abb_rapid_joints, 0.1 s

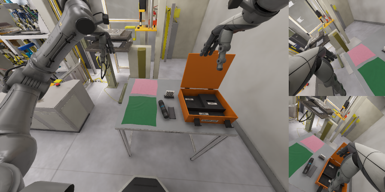R joints 84 73 -34 113 -96 104 -124, 513 -224 1293, 0 0 -100, 100 0 0, 104, tips 9 -10 133, 25 112 135, 7 113 135, -11 113 131. L joints 68 53 -27 118 63 -112 60, 634 225 1249, 0 0 -100, -100 0 0, 104, tips 9 10 133, 25 -112 135, 7 -113 135, -11 -113 131. Torso joints 747. Base. Camera 136 5 1449, 71 4 -70, 6 -100 0
T_ROB_R: MoveAbsJ [83.7,72.6,-34.0,112.6,-96.4,104.1,-124.4], vmax, fine, tool0;
T_ROB_R: g_MoveTo 103.7;
T_ROB_R: Set_thumb [8.8,-9.9,133.1];
T_ROB_R: Set_index [24.9,112.2,134.9];
T_ROB_R: Set_middle [6.5,112.7,135.3];
T_ROB_R: Set_ring [-11.4,113.1,131.3];
T_ROB_L: MoveAbsJ [68.4,52.7,-26.6,118.0,62.8,-111.9,59.7], vmax, fine, tool0;
T_ROB_L: g_MoveTo 103.7;
T_ROB_L: Set_thumb [8.8,9.9,133.1];
T_ROB_L: Set_index [24.9,-112.5,134.8];
T_ROB_L: Set_middle [6.5,-112.6,135.3];
T_ROB_L: Set_ring [-11.3,-113.2,131.3];
Set_torso [747.3];
Set_base [0.0,0.0,0.0];

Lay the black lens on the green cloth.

T_ROB_R: MoveAbsJ [83.7,72.5,-34.1,112.5,-96.5,104.0,-124.5], vmax, fine, tool0;
T_ROB_L: MoveAbsJ [68.4,52.6,-26.7,117.8,62.8,-111.8,59.6], vmax, fine, tool0;
Set_base [0.1,-0.1,0.0];
